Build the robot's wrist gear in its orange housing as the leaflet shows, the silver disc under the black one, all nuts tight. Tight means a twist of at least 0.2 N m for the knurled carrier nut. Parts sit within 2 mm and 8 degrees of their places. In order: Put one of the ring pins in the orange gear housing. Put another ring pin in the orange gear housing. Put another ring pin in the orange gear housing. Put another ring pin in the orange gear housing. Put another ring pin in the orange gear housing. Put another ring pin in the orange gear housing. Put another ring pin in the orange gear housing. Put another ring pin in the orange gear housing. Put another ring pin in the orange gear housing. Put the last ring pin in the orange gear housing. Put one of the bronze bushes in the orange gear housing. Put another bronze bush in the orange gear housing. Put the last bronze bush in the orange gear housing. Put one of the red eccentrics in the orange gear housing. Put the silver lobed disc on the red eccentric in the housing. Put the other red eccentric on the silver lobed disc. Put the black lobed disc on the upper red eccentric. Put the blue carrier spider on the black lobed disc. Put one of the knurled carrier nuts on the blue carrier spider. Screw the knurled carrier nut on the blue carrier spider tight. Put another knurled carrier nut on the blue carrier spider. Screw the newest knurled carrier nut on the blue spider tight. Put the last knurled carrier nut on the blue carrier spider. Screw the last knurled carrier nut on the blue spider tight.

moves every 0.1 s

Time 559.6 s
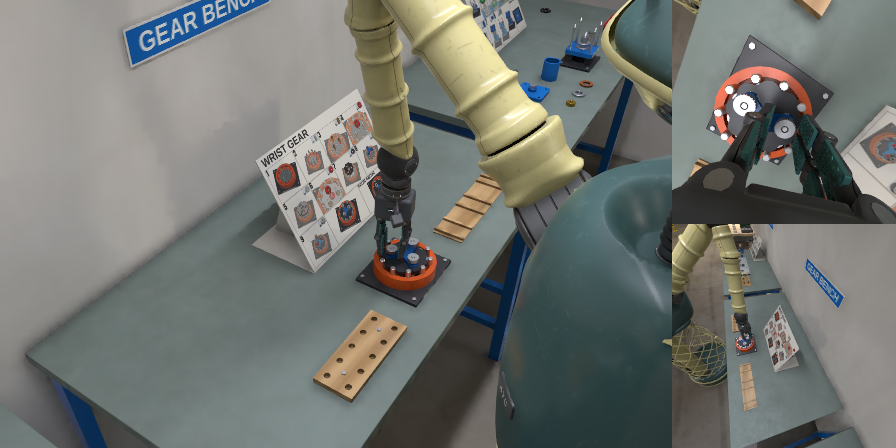C538 R535738526500600500405500531035e516564501

hold
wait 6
R500500499500500500465
hold
hold
hold
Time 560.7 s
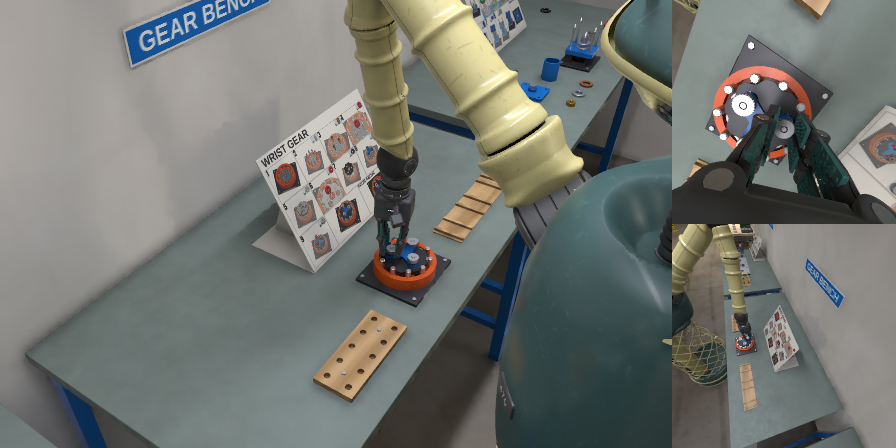C538 R534738526500600500405500531022e516564501

R500499499
hold
hold
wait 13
R500499499500500500515
R500499499500500500513
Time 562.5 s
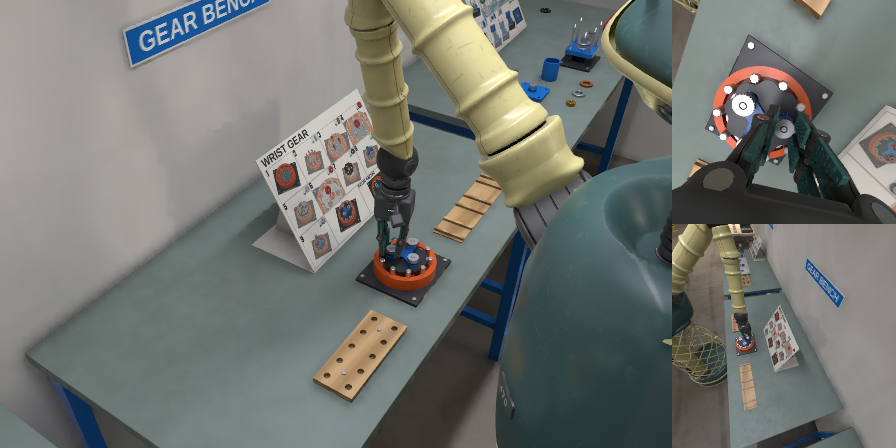C538 R534738526500600500405500531028e517564501

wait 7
R500500500
hold
hold
hold
hold
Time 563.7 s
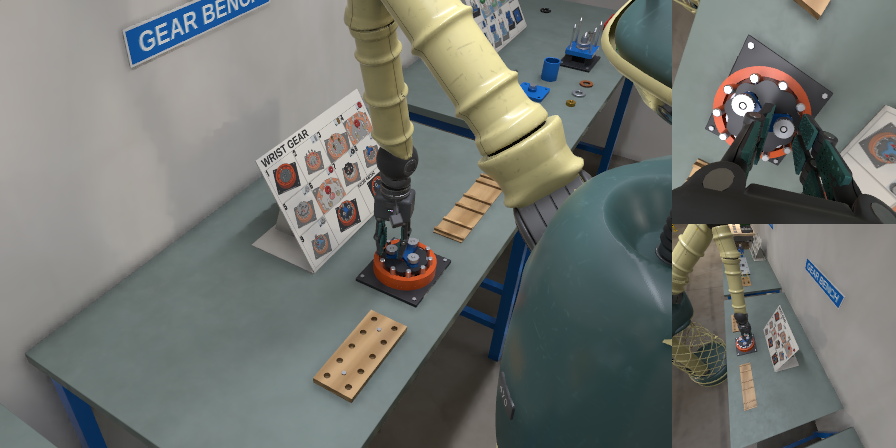C538 R534738526500600500405500531035e516564501

R500500499500493500500
R500500499500481500500
R501499500500472500500
R501499500500469500500
R500499499500470500500
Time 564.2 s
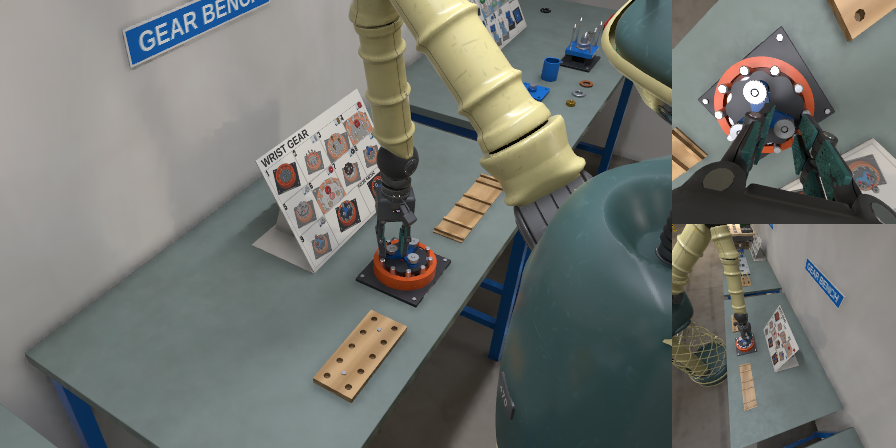C538 R534738527500600500401500489035e519563503

R500500499500470500500
R500500499500470500500
R500500500500470500500
R500499500500470500500
R500499499500469500500
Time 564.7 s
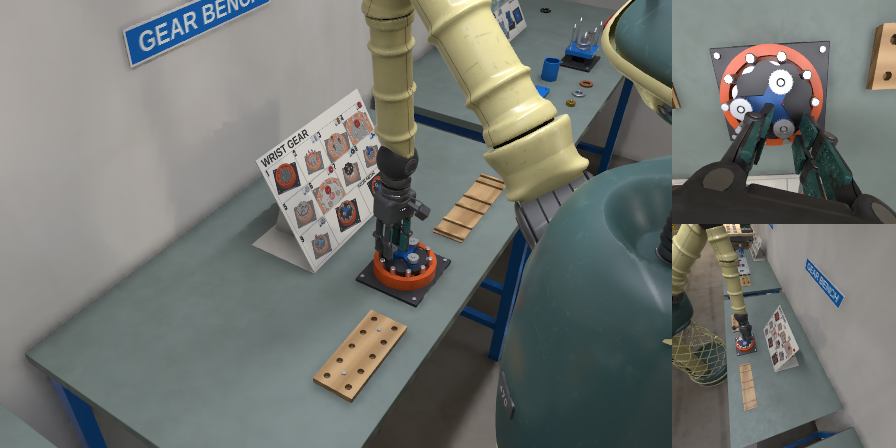C538 R534738527500600500423500437035e527561508

R500499499500470500500
R500500500500470500500
R500500500500470500500
R500500499500469500500
R501499499500470500500
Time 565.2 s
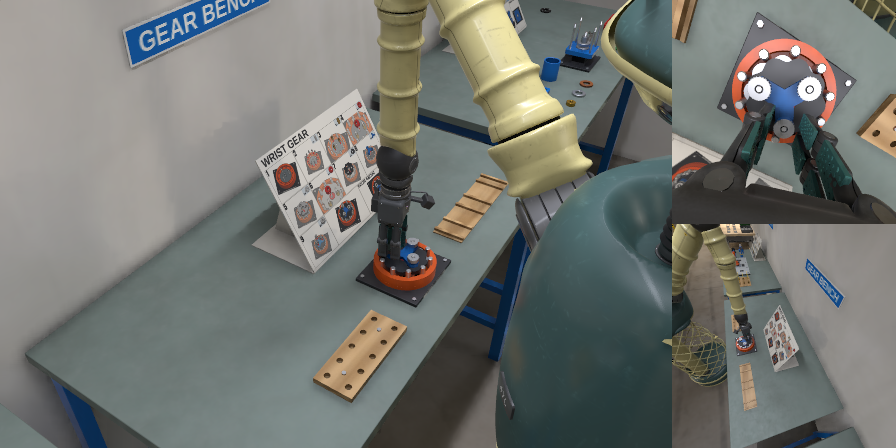C538 R534738527500600500471500404035e535561514

R500499499500470500500
R500500499500470500500
R500500500500470499500
R500500500500470499500
R500499499500470500500
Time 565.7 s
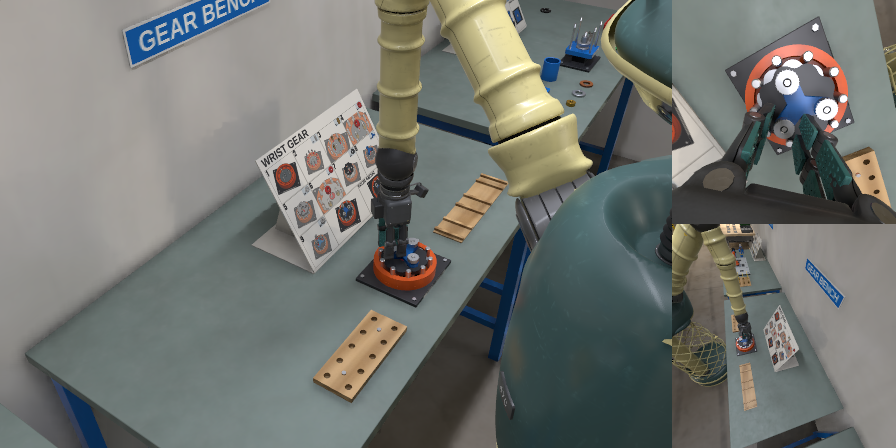C538 R534738527501600500528500404035e536561514

R500499499500470500500
R501500500500470500500
R500500500499469500500
R500500499499470500500
R500499500500470500500
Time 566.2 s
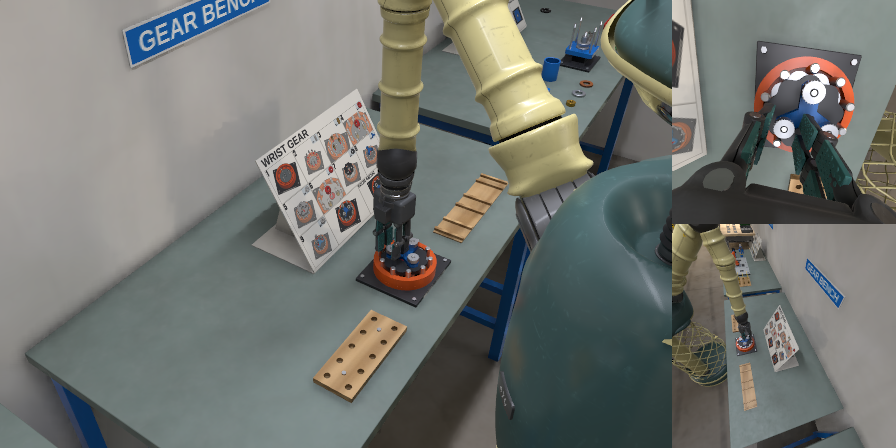C538 R534738527501600500576499435035e538561515

R500499500500470500500
R500499499500470500500
R500500499500477500500
R500500500500489500500
hold
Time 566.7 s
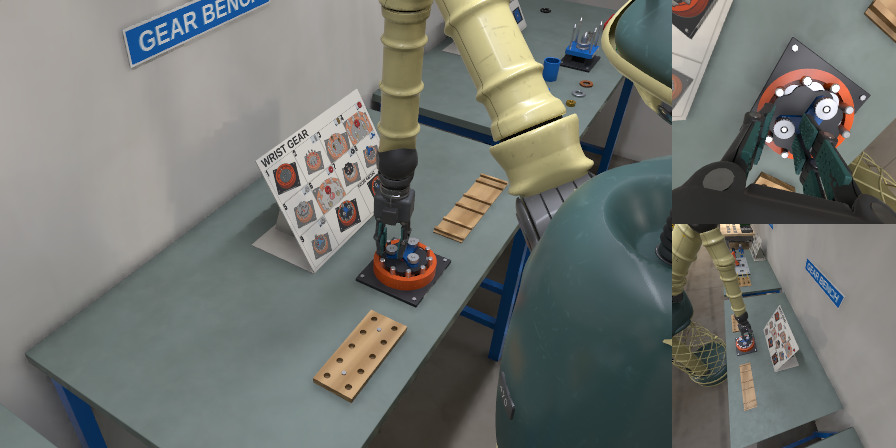C538 R534738527501600500595499469035e538561516

hold
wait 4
R500499499500500500465
hold
hold
hold
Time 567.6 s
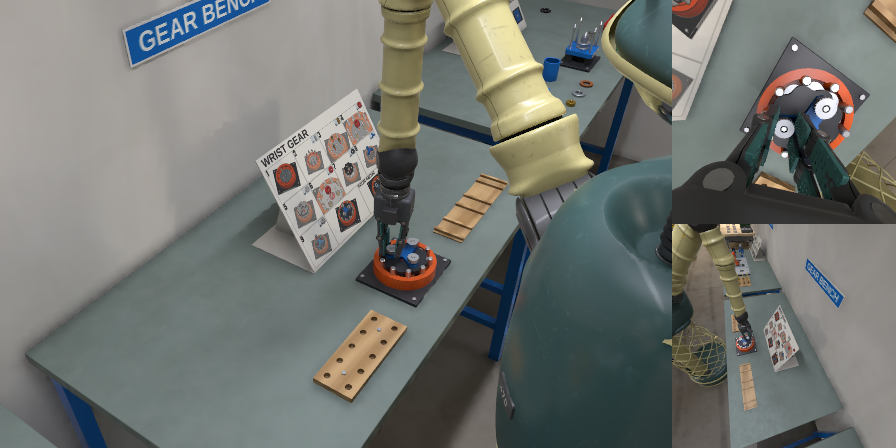C538 R534738527501600500595499469022e538560515

hold
hold
hold
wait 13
R500500499500503500500
R500500499500509500500
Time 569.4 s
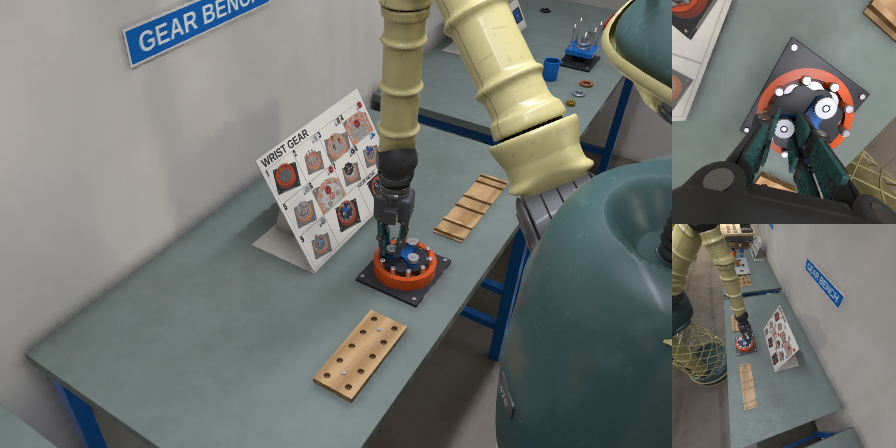C538 R534738527501600500594499467022e538560515

R500500499500514500500
R500500500501515500500
R501500500501515500500
R500500500500516500500
R500500500500516500500
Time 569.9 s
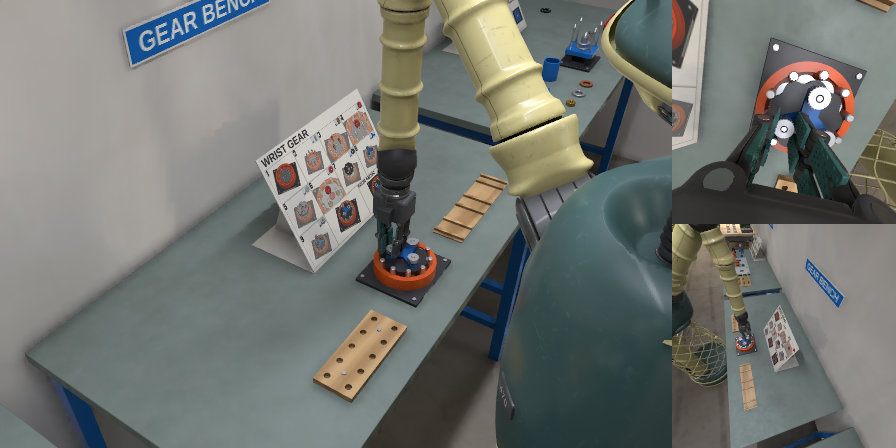C538 R534738527501600500581499442022e537560515

R500500500500515500500
R500500499500515500500
R501500499500515500500
R501500499500515500500
R501500500500515500500
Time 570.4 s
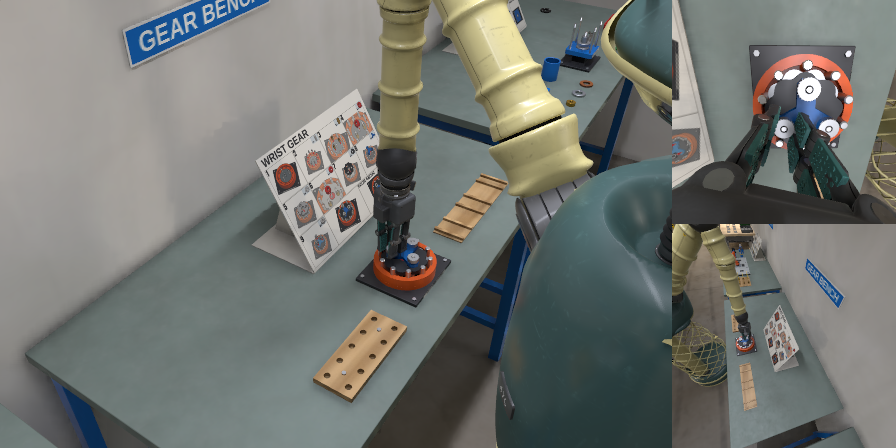C538 R534738527501600500561499421022e537560515

R500499500500515500500
R500499500501515500500
R500499500501515500500
R500499500501515500500
R500499500501515500500
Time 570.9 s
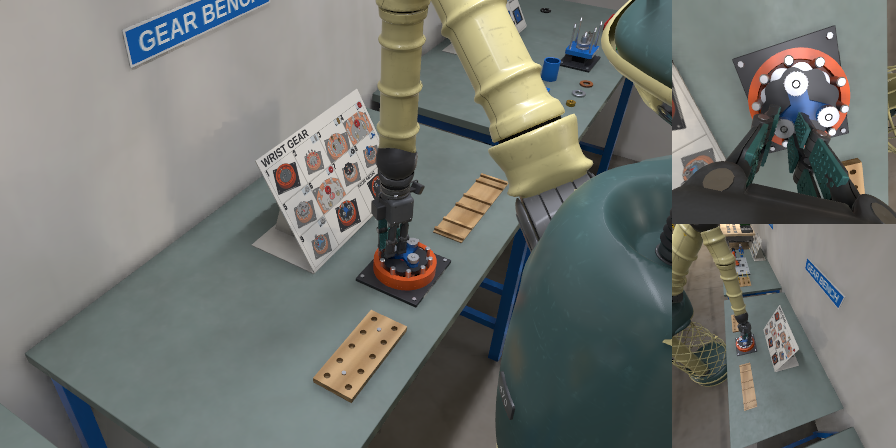C538 R534738527501600499537499407022e536561514

R500499499500516500500
R500499499500512500500
hold
hold
R500499499501503500500
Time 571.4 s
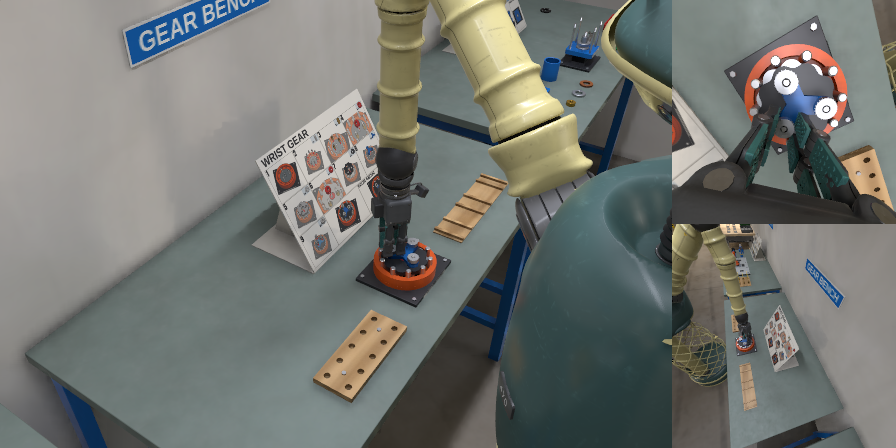C538 R534738527501600499521499402022e536561514

R500499499501514500500
R500499500500526500500
R500499499500532500500
R500499499501534500500
R500499499501535500500
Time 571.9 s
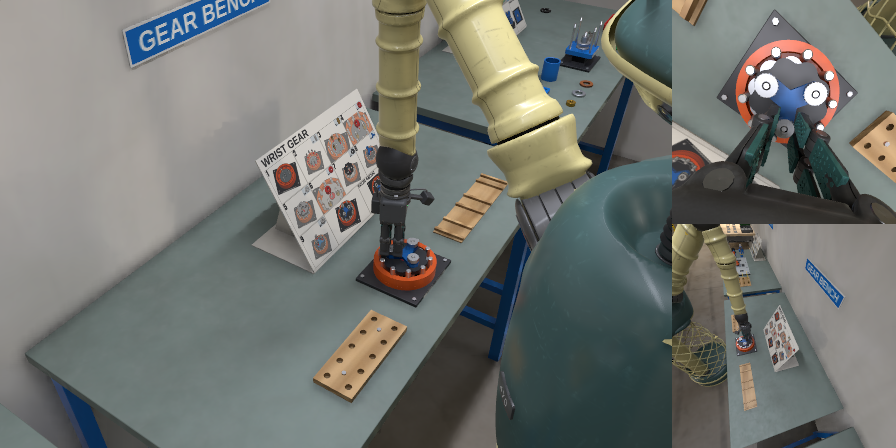C538 R534738527501600499475500403022e534561513

R501499500500534500500
R500499500500535500500
R500499500501537500500
R500500499500500500500
hold
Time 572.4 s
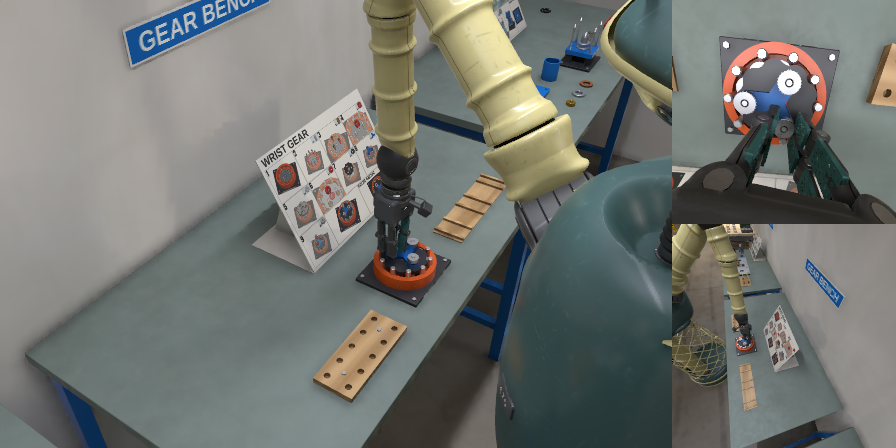C538 R534738527500600499435500424022e529561510

hold
hold
hold
R500500500500500500514
R500500500500500500513
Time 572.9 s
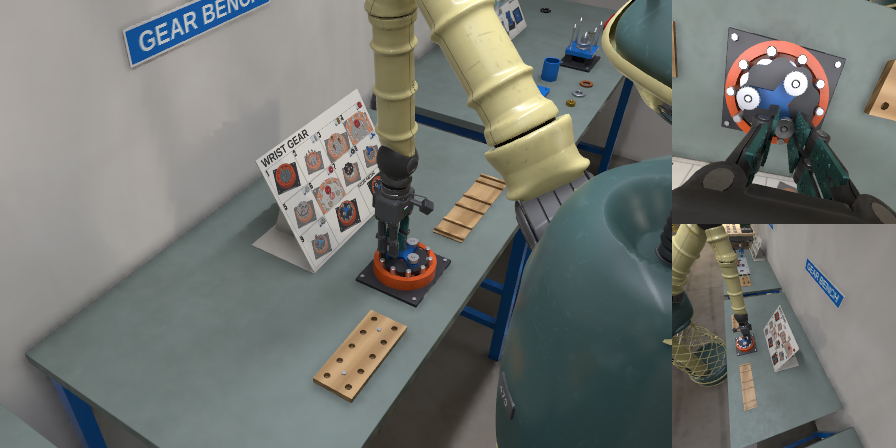C538 R534738527500600499439499421023e529561510

hold
R500499499
hold
hold
hold
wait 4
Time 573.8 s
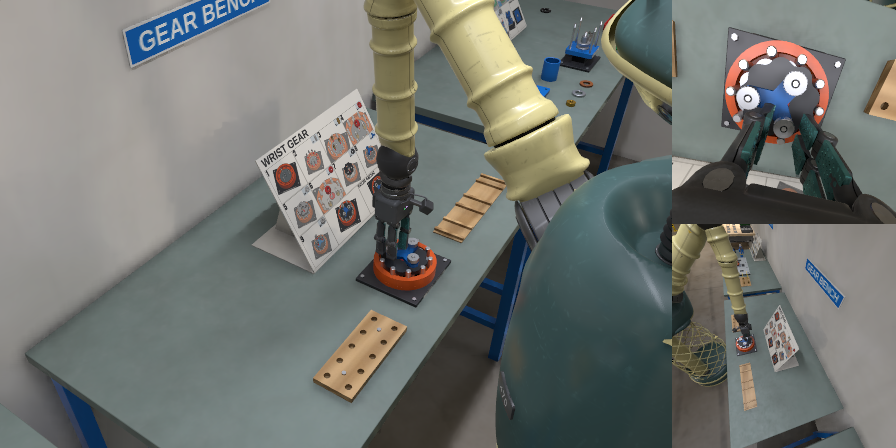C538 R534738527500600499439499420035e529561510

R501500500500497500500
R501500500500486500500
R500499499500475500500
R500499499500470500500
R500500499500469500500
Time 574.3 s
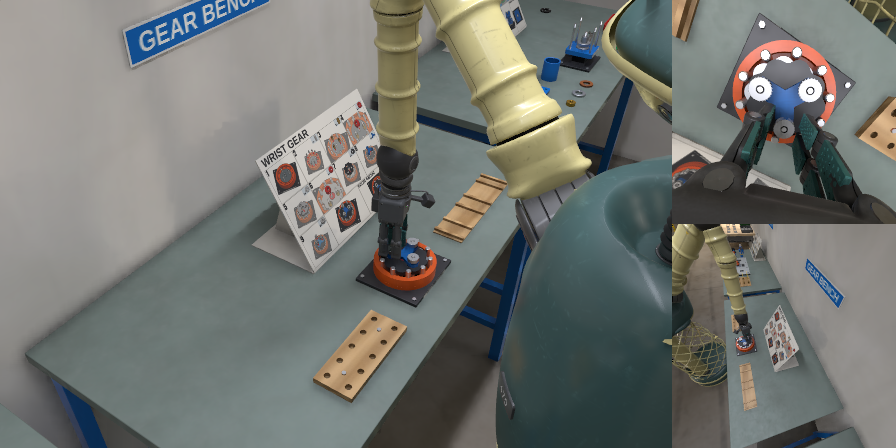C538 R535738527501600499473499404035e532561512

R500500499500470500500
R500500500500470500500
R500500500500469500500
R500499500500470500500
R500499499500473500500
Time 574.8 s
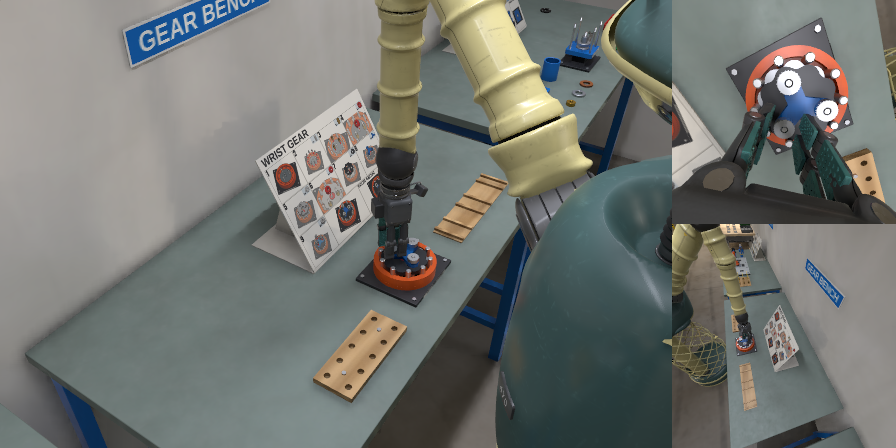C538 R534738527501600499530499405035e536561514

R500499499500484500500
R500500499
hold
hold
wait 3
R500499499500500500465
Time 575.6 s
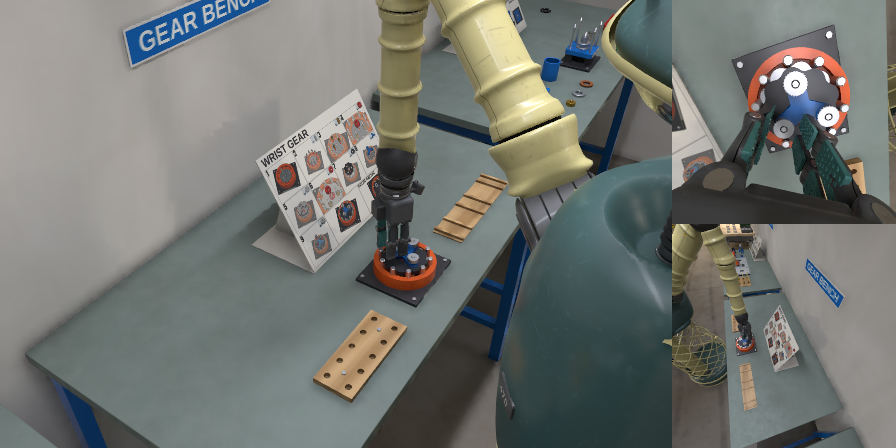C538 R534738527501600499538499408035e536561514

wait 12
R500500499500500500500
hold
hold
R500500500
hold
hold
hold
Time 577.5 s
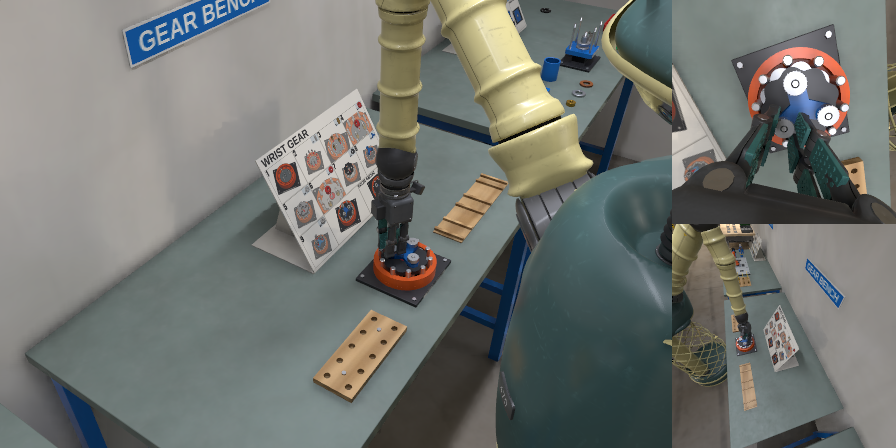C538 R534738527501600499538499407022e536561514

R500500500500501500500
R500500500500505500500
R500499500500509500500
R500499500500510500500
R500499499500510500500
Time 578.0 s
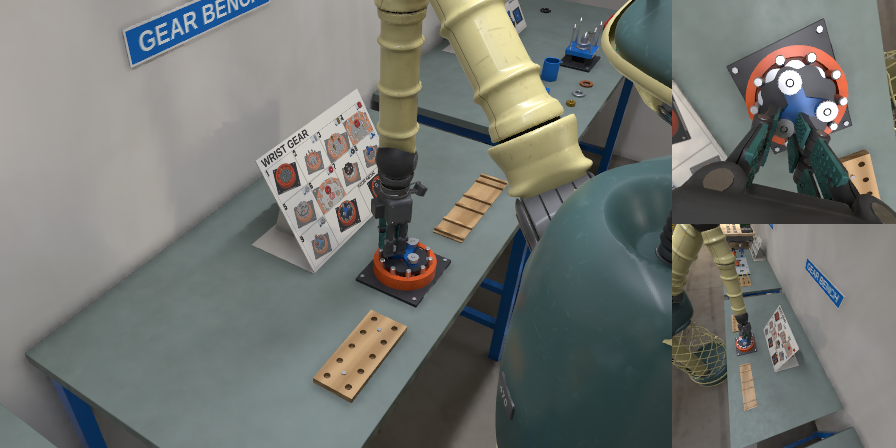C538 R534738527501600499526499403022e535561514

R500499499501511500500
R500499499501511500500
R500499500500508500500
R500499500500506500500
R500499500500505500500
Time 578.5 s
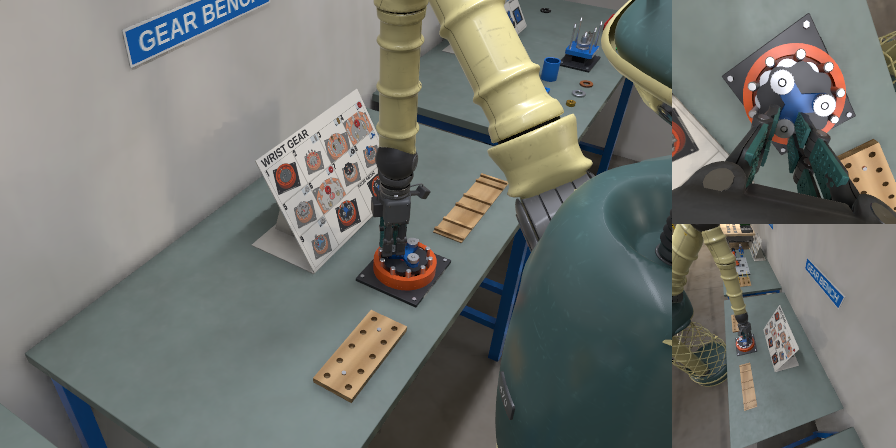C538 R534738527501600500512499401022e535561514

R500500499500498500500
hold
hold
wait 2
R500500499500500500514
R500500499500500500513
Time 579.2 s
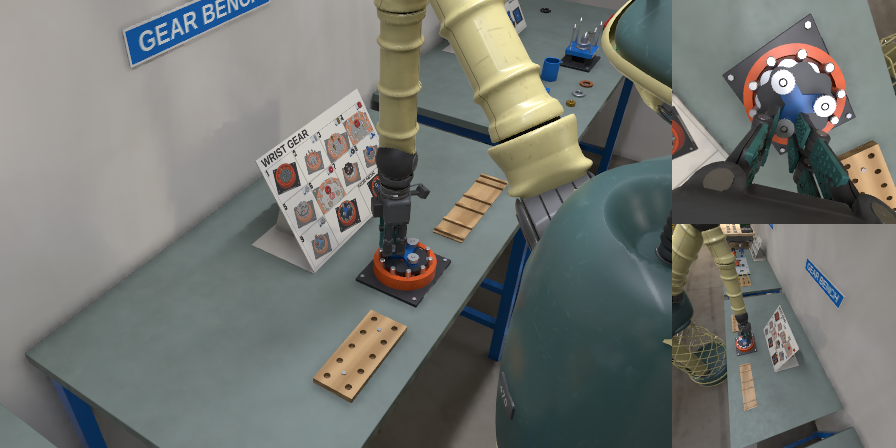C538 R534738527501600500515499401023e535561514

hold
R500499500
hold
hold
hold
hold
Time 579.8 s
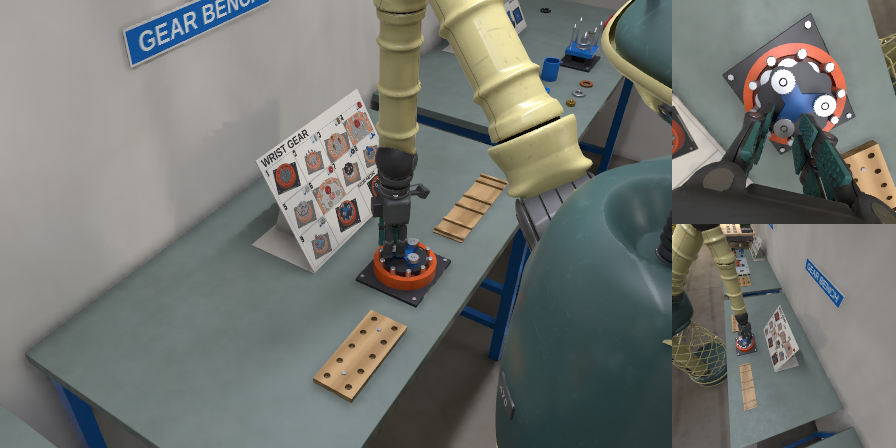C538 R534738527501600500515499401035e535561513

hold
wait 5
R500496499
R500490499500500500506
R500481499
R500473498500500500517
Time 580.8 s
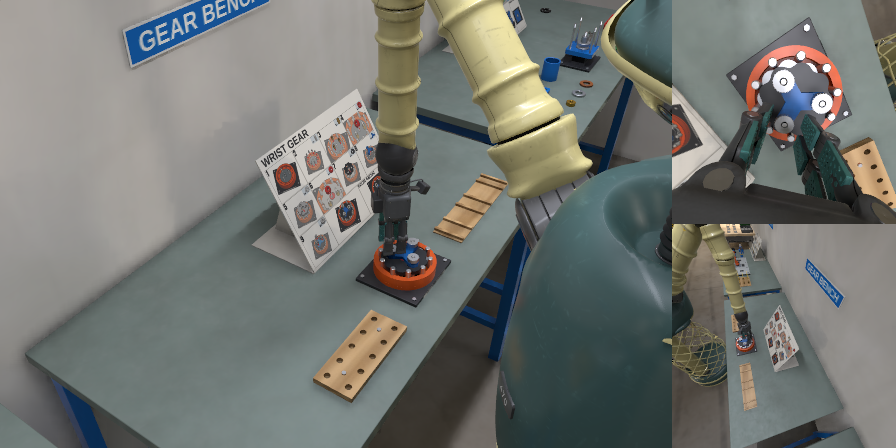C538 R534734527501600499515499401041e532557507

R498469497
R496469495500500500522
R495470494
R494470494500500500531
R494470493
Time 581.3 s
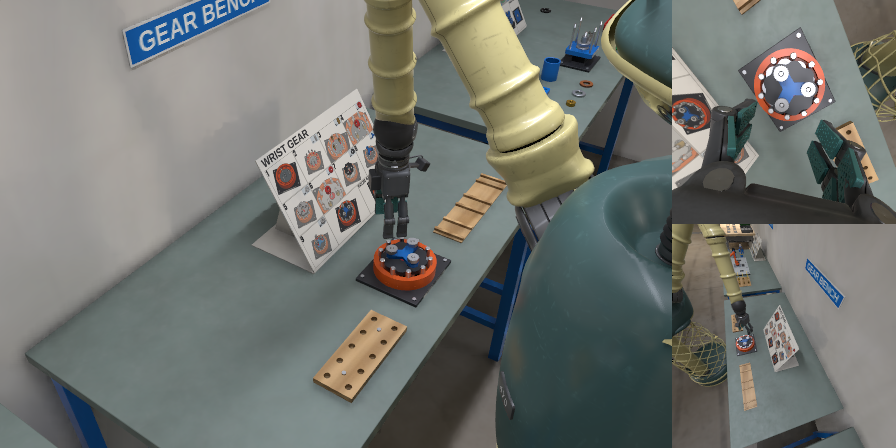C538 R532717524501600500514500401085e524547481

R494471492500500500523
R494475493
R495480495500500500507
R497486497
R499492499
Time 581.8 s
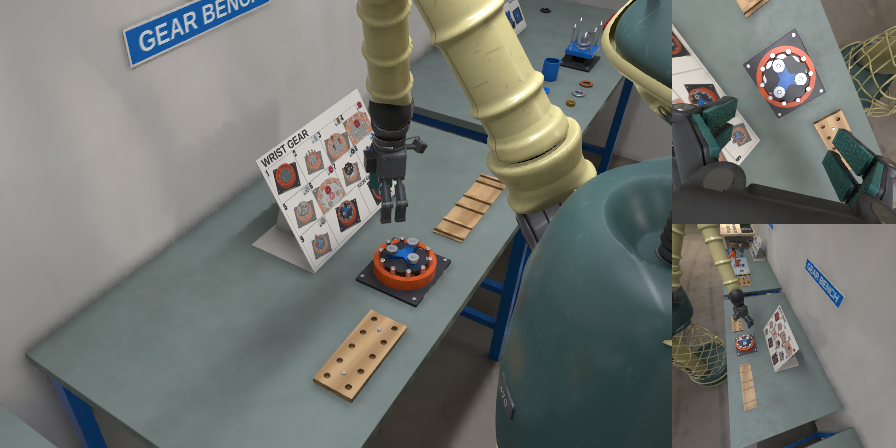C538 R529705521501600500514500401112e521542462

R500496499
hold
R500500500
hold
hold
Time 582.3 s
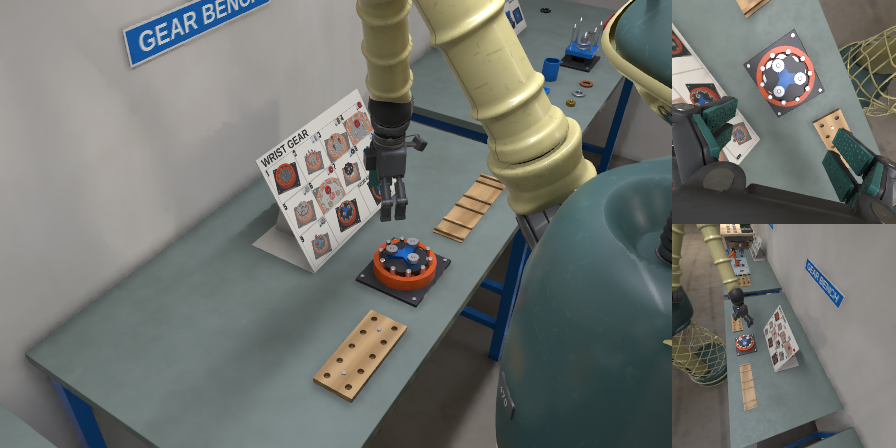C538 R529704521501600500515500401112e521542460

hold
hold
hold
hold
hold
